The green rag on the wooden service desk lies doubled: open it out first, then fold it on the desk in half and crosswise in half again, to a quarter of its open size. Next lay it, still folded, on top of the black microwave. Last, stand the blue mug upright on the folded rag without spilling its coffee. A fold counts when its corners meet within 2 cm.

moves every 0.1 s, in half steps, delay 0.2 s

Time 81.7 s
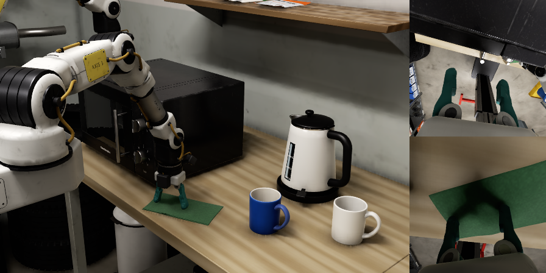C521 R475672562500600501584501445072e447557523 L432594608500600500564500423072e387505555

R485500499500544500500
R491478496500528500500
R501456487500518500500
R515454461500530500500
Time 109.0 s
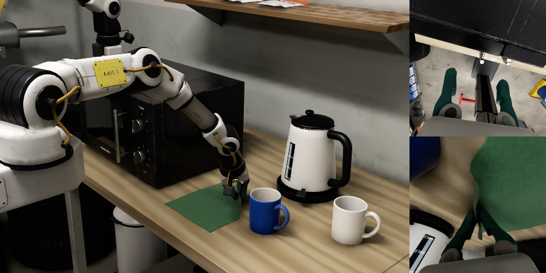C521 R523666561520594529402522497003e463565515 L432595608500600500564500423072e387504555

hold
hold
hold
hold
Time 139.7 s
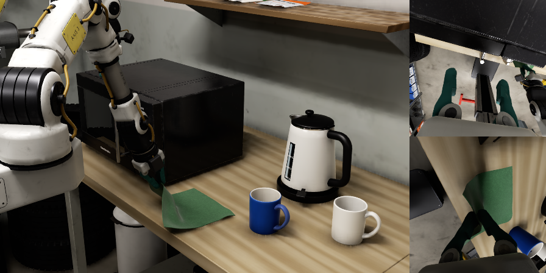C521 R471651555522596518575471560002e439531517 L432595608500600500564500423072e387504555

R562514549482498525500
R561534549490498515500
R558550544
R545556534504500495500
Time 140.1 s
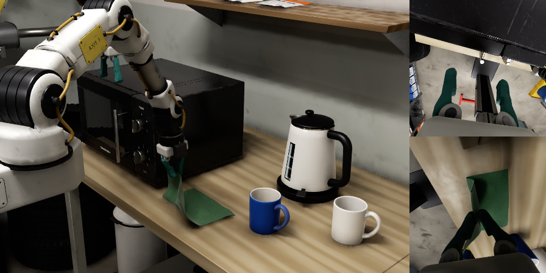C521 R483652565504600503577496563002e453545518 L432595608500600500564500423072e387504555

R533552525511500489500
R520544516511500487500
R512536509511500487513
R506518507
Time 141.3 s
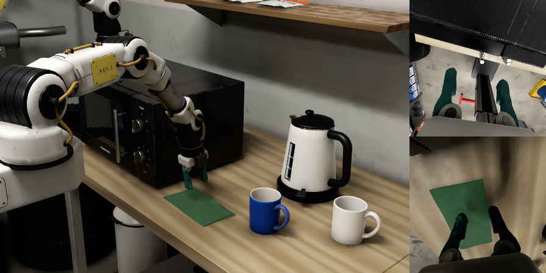C521 R493660573510599509577487563040e455554519 L432595608500600500564500423072e387504555

hold
hold
hold
R499498497
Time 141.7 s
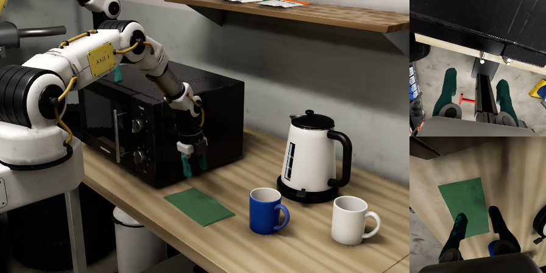C521 R493653573510599509577487563040e455550518 L432595608500600500564500423072e387504555

R496500494502514501505e490502505
R494506487501538503500
R491512479502564505511
R489516472501584509500
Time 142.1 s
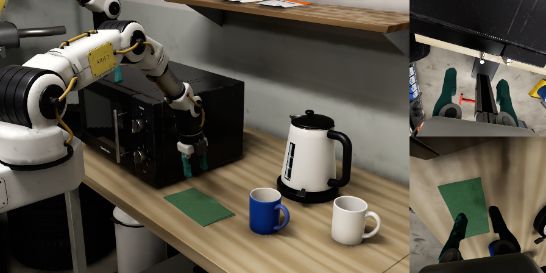C521 R493653573510599508581487558040e453550519 L432595608500600500564500423072e387505555

R486520469501594509516
R485522466501600509500
R485522466501600509507
R485522466503600510500
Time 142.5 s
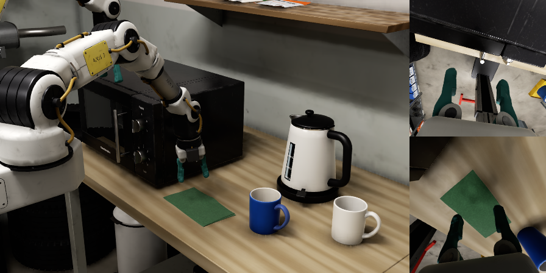C521 R491657568508600503600491504058e450552521 L432595608500600500564500423072e387505555

R486520469503596510506
R487518472501588509500
R490520477502572507500
R492526482500552504500
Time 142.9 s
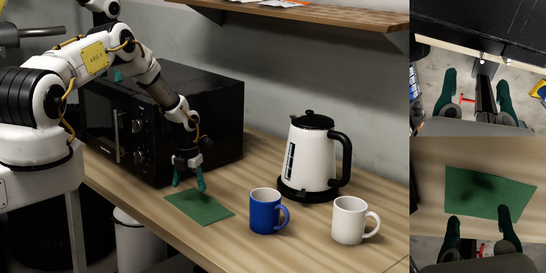C521 R488662562503600501580498440071e448553522 L432595608500600500564500423072e387505555

R494530487501528503500
R496532494501512503500
R499532497
R501528498
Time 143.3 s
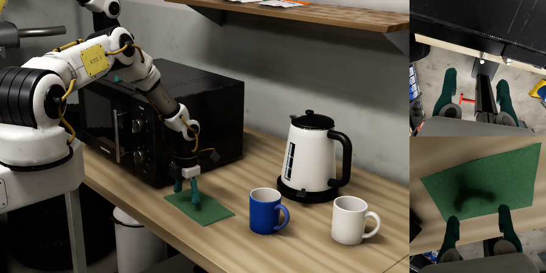C521 R487667559500600500557500418071e449557522 L432595608500600500564500423072e387505555

R500520496500490500500
R500510489501478498500
R500502483501460498500e503496499
R498502476500446500500
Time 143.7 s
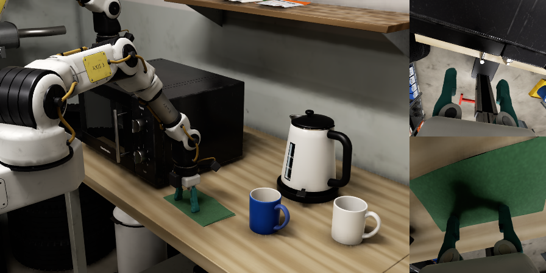C521 R487672559500600500560500420071e450561522 L432595608500600500564500423072e387505555

R499502474498436499500
R500502472498432499500
R500502472500432500500
R498502471500432500500
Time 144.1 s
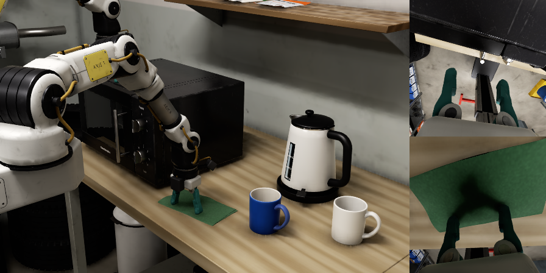C521 R487672555500600501585500447071e452558521 L432595608500600500564500423072e387505555

R499502470498432499500
R499502470498432499500
R500502472498432499500
R499502474498432499500
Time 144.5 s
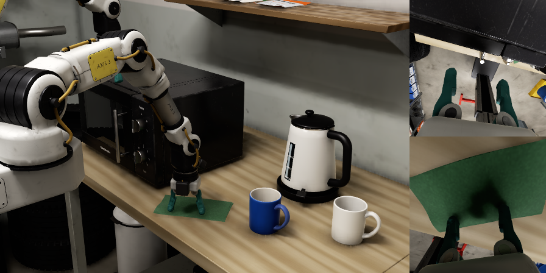C521 R487672550500600501600500490071e457554518 L432595608500600500564500423072e387505555

R500502472500434500500
R500502472501434498500
R499502474501438498500
R498502478498446499500
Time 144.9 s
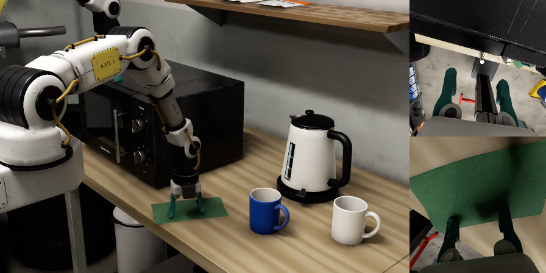C521 R487672546499600500594500535071e461552514 L432595608500600500564500423072e387505555

R500502483500464500500
R499502491501482498500
R500502494501494498500
hold
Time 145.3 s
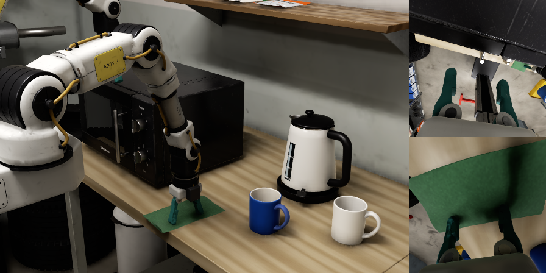C521 R487672542499600500579500562071e464551512 L432595608500600500564500423072e387505555

hold
R499502497
hold
R496502494
R493502491501498498500
hold
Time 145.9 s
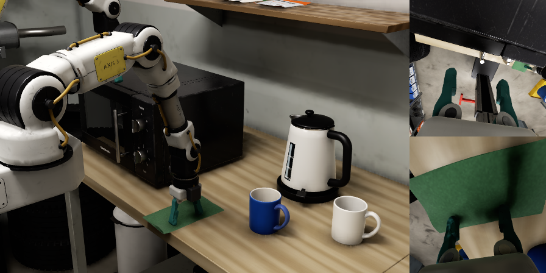C521 R487672542500600500578500563071e464551513 L432595608500600500564500423072e387505555

R496498494
R495476496
R493452497504500495500
R479446498512500485500
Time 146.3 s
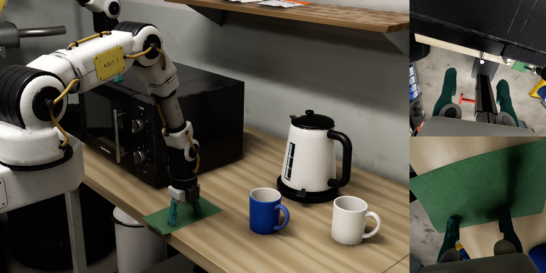C521 R486672541500600500578500563071e463549512 L432595608500600500564500423072e387505555

R465456495519500477500
R458472493524498471500
R459484489525500469495
R463494484525500469500
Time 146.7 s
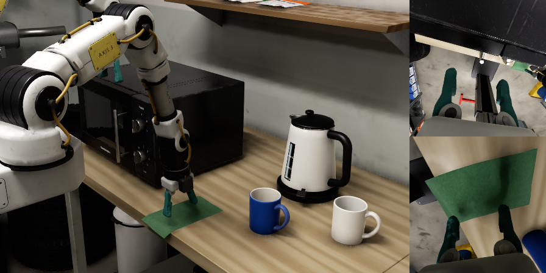C521 R481663541511599509577486562071e455537514 L432594608500600500564500423072e387504555

R468496482524500471490e437506530
R471498480524500471500e440516528
R471498480525500469486e440526528
R470500478525500469500
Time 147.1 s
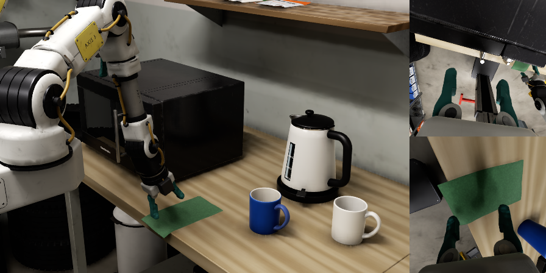C521 R474661538531592526571460558066e442537520 L432595608500600500564500423072e387504555

R470500478525500469495
R468508477525500469500
R468516477524500471500
R476534480517500479500
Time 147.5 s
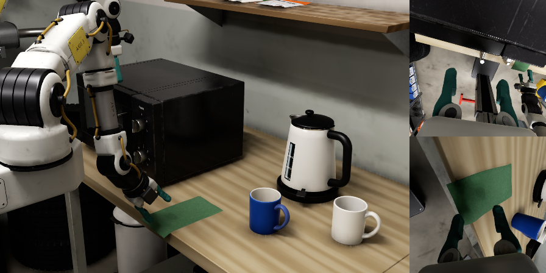C521 R468661534549578540560437549052e430546525 L432594608500600500564500423072e387505555

R483546487
R490536492503500497500
hold
hold
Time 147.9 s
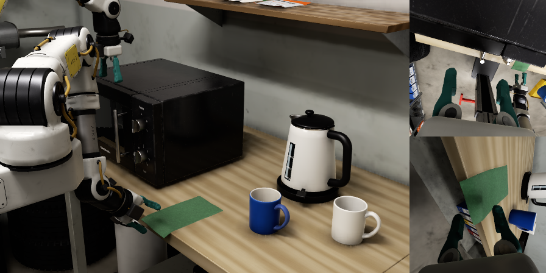C521 R464668531558567547552426543052e426559528 L432595608500600500564500423072e387505555

hold
R507500503500500500503
R515502510500500500505
R518504513
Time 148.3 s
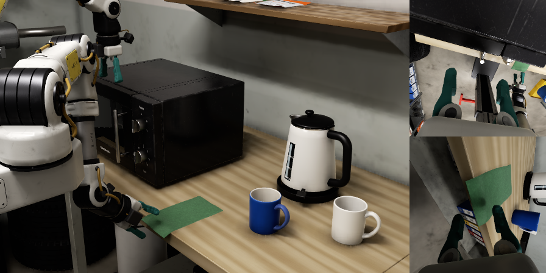C521 R464669531558567547551425542052e426559528 L432594608500600500564500423072e387505555

R517506513499500502506
R515504510
R515502510
hold
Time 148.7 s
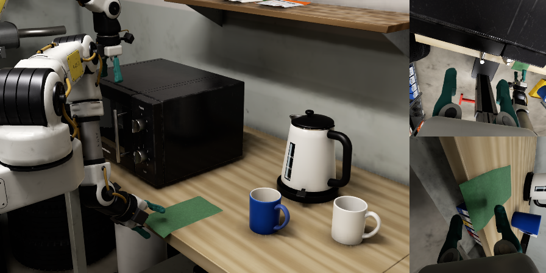C521 R468670534557567547552426543058e428560528 L432595608500600500564500423072e387505555

R504500501
hold
R499500497500500500460
R499498497500500500460
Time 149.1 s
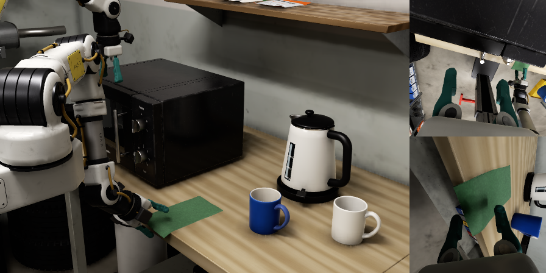C521 R469671535557567547552426543058e428560527 L432595608500600500564500423072e387505555

R499498497500500500460
hold
R499500497500500500460
R499500497500500500466
hold
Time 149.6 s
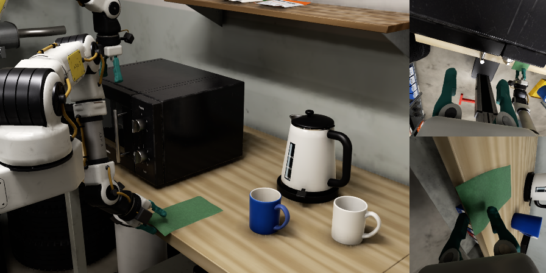C521 R469671535557567547552426543018e428560527 L432595608500600500564500423072e387505555

hold
hold
hold
hold
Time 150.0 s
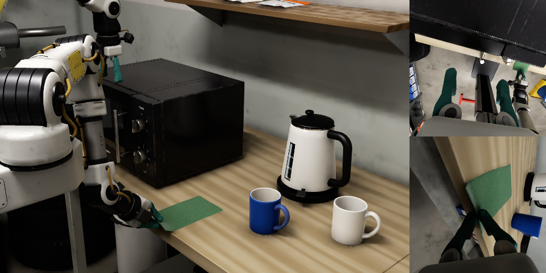C521 R469671535557567547552426543003e428560527 L432595608500600500564500423072e387505555

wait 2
R506476502495500509500
R512454507486502520500
R517446511479502526500
R521450512476500529500
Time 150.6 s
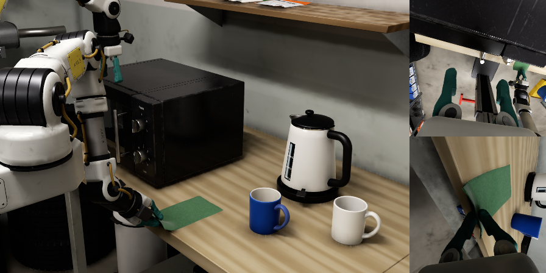C521 R470667536553572544556431546003e430552526 L432595608500600500564500423072e387505555

R524456516475500531500
R526460516475500533500
R529464520475500531500
R532466523475498531500
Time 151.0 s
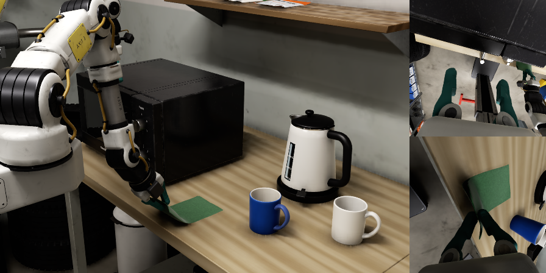C521 R474658540537588530569453555003e439536520 L432595608500600500564500423072e387505555

R539472526473500531500
R542478529473500531500
R550490536475500531500
R556504543478500530500
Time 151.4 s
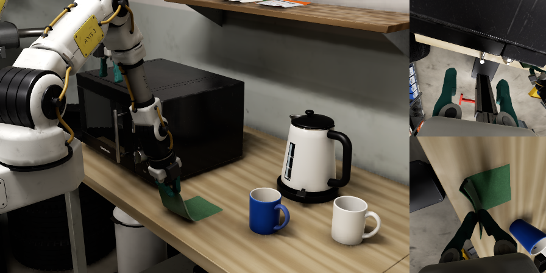C521 R481653545518597514576478561003e450531513 L432594608500600500564500423072e387505555

R562522545483500523500
R558538544490500515500
R548546537
R536546529
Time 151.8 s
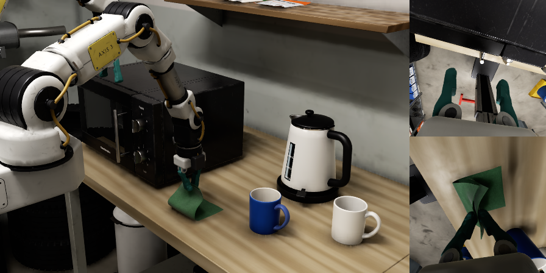C521 R493657554501600501578499563003e462545512 L432595608500600500564500423072e387505555

R523540517
R512532509501500498512
R504516506
R503502503501500498527
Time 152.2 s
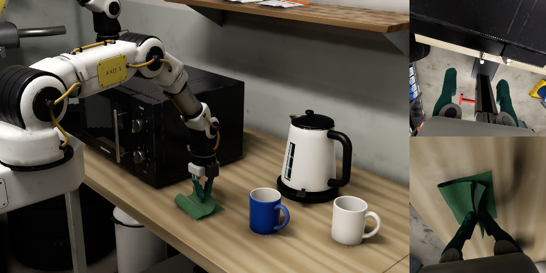C521 R499665558500600500578500563003e464558513 L432594608500600500564500423072e387504555

R503494503
R504488501502500501527
R502470501
R499452497500500500505
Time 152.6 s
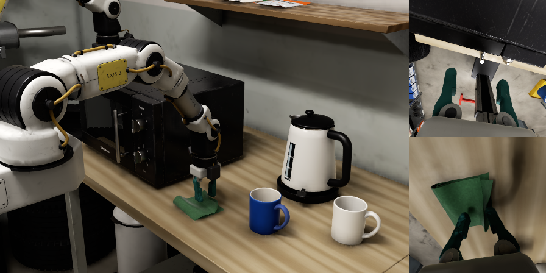C521 R500665559500600500578500563035e464559513 L432595608500600500564500423072e387505555

R497438497
R497438497
R499458497
hold
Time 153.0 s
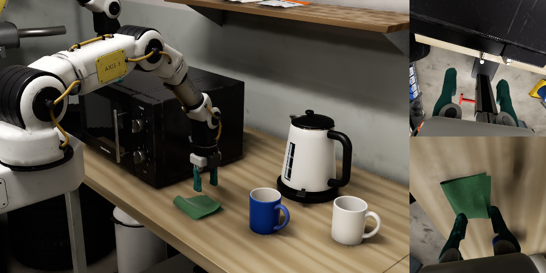C521 R500654559500600501578499563040e464550512 L432595608500600500564500423072e387505555

hold
R499500497
hold
R496500494500512500497
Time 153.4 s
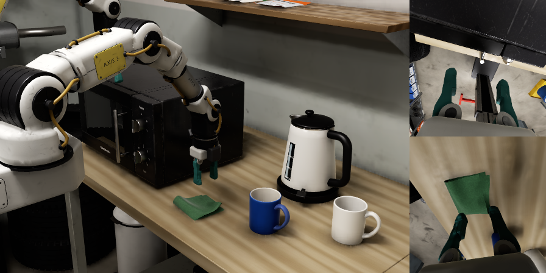C521 R500653559500600500578500563040e464548512 L432595608500600500564500423072e387505555

R492506486500538500500
R486512480502564501492e482496513
R482516474502584501500e480494514
R482518469500596500487
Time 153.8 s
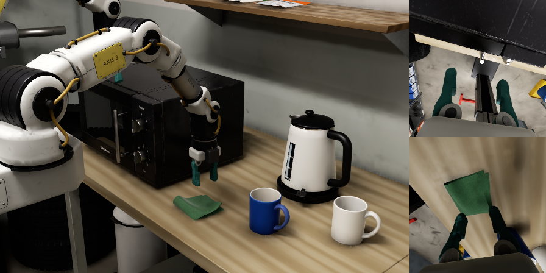C521 R499654557500600500590500544040e462548513 L432594608500600500564500423072e387505555

R482520469500600500500
R482520469500600500495
R482518469500598500500
R482518469500594500496
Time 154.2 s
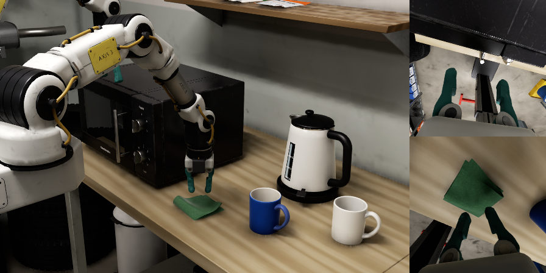C521 R495658552500600501597500478022e458546515 L432595608500600500564500423072e387504555

R483516472500588500500
R487518478500572500500
R491524484500550500500
R493530491500528500500
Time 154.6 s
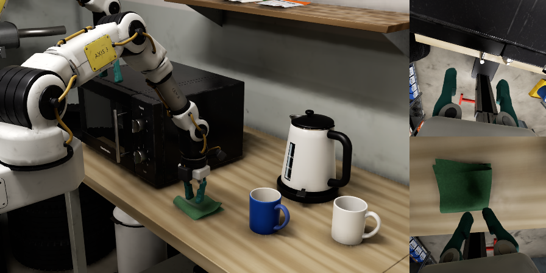C521 R492662547501600500568500426018e455547517 L432595608500600500564500423072e387504555

R498532495
R499530497
R499528497502500501500
R499522497502500501508
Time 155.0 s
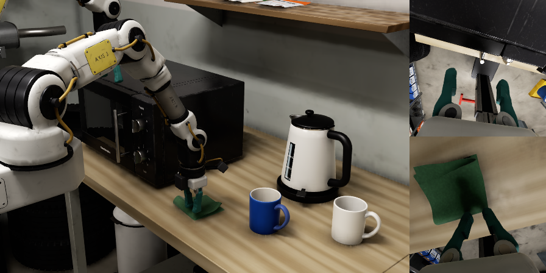C521 R491669546500600500558500418018e455552518 L432595608500600500564500423072e387504555

R498510499
R496502500500500500518
R494502504
R493502506500498500526
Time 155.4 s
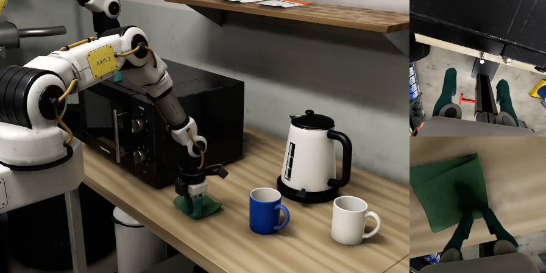C521 R491671546500600501557500418020e456554518 L432594608500600500564500423072e387504555

R490502509
R490502509500500500510
R490502509
R490502509498500499510
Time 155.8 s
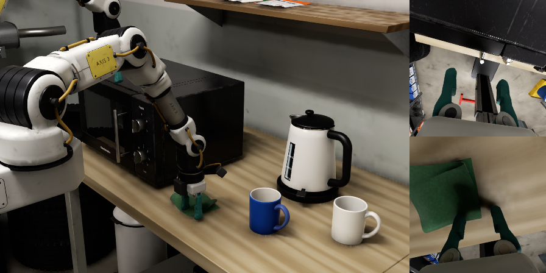C521 R490671548500600501558501418056e455554519 L432595608500600500564500423072e387505555

R490502509
R490502509500498500506
R491502507500500500500
R491502507
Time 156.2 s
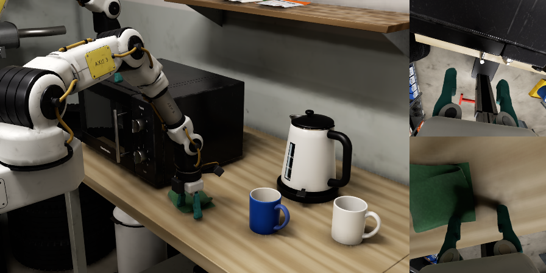C521 R488671550500600501558501418072e453555520 L432595608500600500564500423072e387505555

R492502505
R494502504
hold
hold
